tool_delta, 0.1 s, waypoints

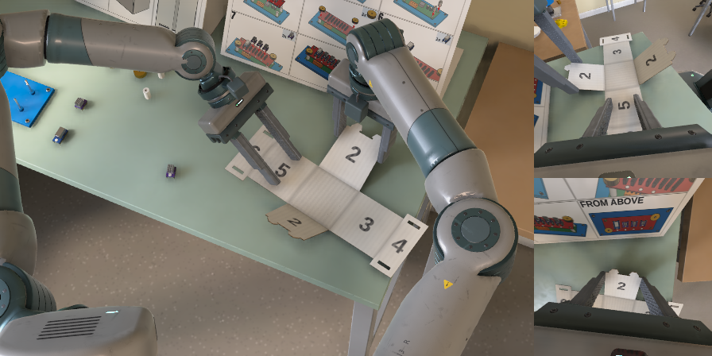R 97 1246 714, -3 100 -4, 80 0 -60, 80. L -42 1265 679, 53 74 -41, -62 0 -79, 50. Base. Camera 1284, -5 89 46, 100 5 0

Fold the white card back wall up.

R485501483500529500497 L498500502500499501500 B500500500
